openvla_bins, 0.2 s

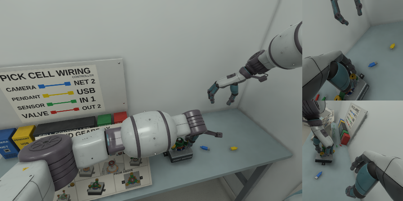R 377 1 807, 0 83 56, -94 -19 28, 60, tips 21 18 153, 34 98 154, 9 98 154. L 194 206 750, -1 83 56, -21 55 -81, 16, tips 21 -40 153, 33 -77 155, 9 -76 154. Base. Camera 1553, 0 -83 -56

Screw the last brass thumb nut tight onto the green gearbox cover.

128 128 128 128 128 128 128 128 128 128 128 128 128 128 128 128 128 127 128 128 178 163 1 128 127 128 128 129 128 128 128 128 128 128 128
